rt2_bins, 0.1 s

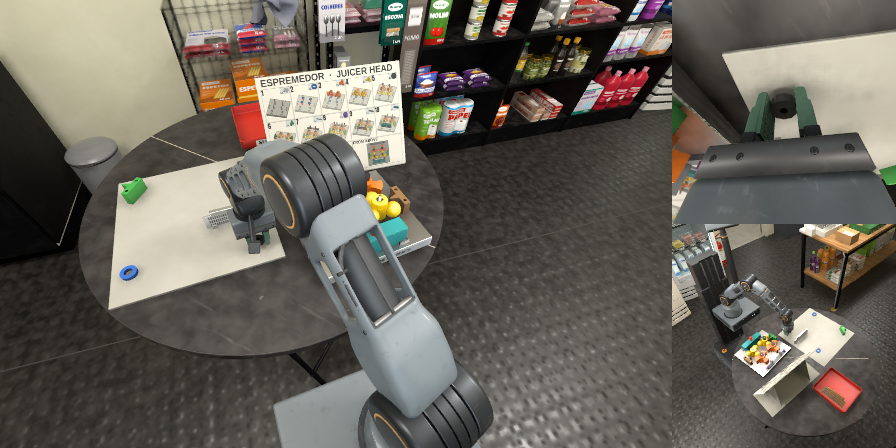R 553 148 32, 0 0 -100, -9 100 0, 28. Base. Head -20 49. Camera 13 140 665, 62 -23 -75, -34 -94 0

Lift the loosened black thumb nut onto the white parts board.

0 127 129 125 128 128 128 255 128 128 128 128 128
